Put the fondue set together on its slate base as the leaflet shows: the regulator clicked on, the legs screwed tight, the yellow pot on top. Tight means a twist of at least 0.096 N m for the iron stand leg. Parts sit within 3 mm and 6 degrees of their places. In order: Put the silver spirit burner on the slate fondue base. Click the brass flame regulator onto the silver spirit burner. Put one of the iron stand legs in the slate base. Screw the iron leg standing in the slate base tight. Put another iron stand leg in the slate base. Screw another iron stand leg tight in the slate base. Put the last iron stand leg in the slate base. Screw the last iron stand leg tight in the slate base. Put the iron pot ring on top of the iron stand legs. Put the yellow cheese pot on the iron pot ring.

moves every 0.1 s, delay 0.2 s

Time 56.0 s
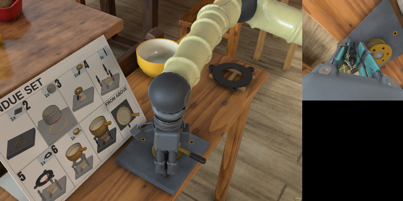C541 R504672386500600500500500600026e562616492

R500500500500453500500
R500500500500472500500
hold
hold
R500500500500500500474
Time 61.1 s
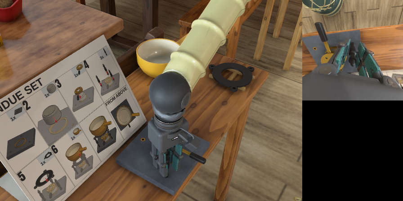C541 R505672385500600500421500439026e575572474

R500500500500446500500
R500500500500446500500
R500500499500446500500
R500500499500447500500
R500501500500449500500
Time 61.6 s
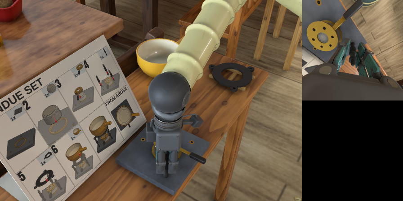C541 R505672386500600500512500401026e570587484

R500501500500449500500
R500500500500448500500
R500500500500448500500
R500500500500448500500
R501500500500448500500
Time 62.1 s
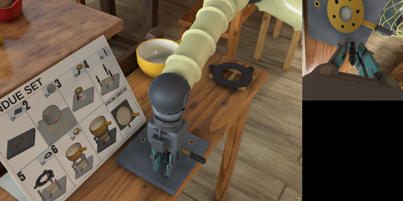C541 R504672386500600500590500457026e566600488

R500500499500449500500
R500500500500449500500
R500500500500448500500
R501500500500448500500
R500500499500448500500
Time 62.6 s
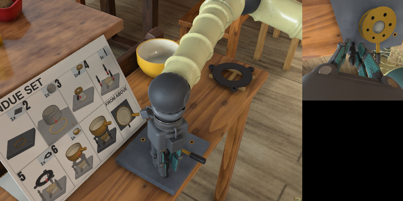C541 R504672386500600500585500552026e563609491

R500500499500448500500
R500501500500449500500
R500500500500450501500
R500500500500450500500
R500500500501450500500
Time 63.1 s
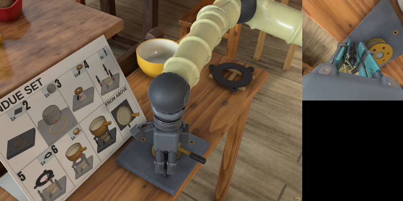C541 R504672386500600500503500600026e562617492

R500500499500452500500
R501500499500468500500
R500500500500488500500
hold
R500500500500500500474
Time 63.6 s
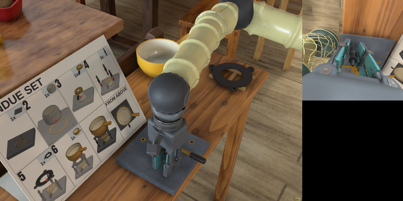C541 R504672386500600500426500567026e561622492

hold
hold
hold
hold
hold
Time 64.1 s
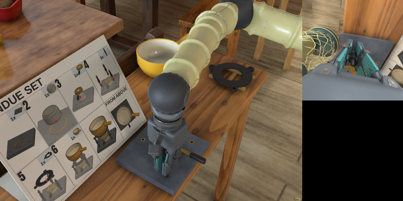C541 R504672386500600500426500567014e561622492

R500500500500521500500e500498499
R500500500500542500500
R500500500500549500500
R500500500500550500500
R500500500501550500500
R500500500501551500500e502489498
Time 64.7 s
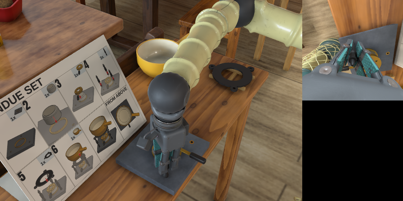C541 R504672386500600500468501595014e561619492

R500500500500552500500
R500500500500552500500
R500500500501551500500
R500500500501551500500
R500500500500552500500
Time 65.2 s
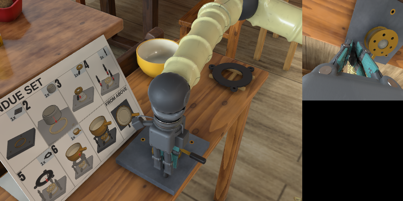C541 R504672386500600499561500579013e563613491

R500500500500552500500
R500500500501552500500
R500500500500552500500
R500500500500552500500
R500500500501552500500e504482493
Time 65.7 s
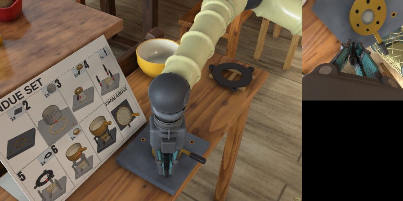C541 R504672386500600500600500493013e565603489

R500500500501552500500
R501500500500552500500
R501500500500552500500
R500500500500553500500
R500500500500555499500
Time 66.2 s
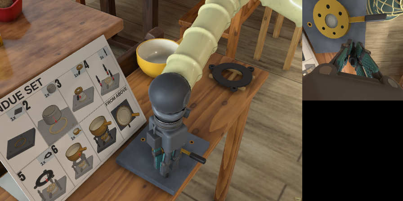C541 R505672386500600500548500412014e568593486

R500500500500555500500
R501500500501552500500
R500500500501534500500
R500500500500513500500
hold
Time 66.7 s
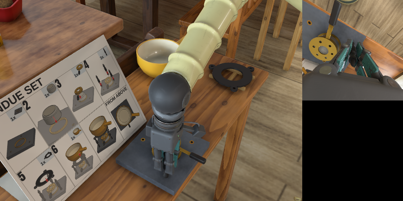C541 R505673386500600500452500412015e572580479

R500499500500501500500
hold
R500499500500500500526
hold
hold
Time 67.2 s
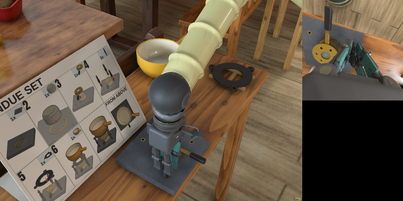C541 R505673386500600500442500419014e573578478

hold
hold
hold
R501489500
R501477499
R500467500
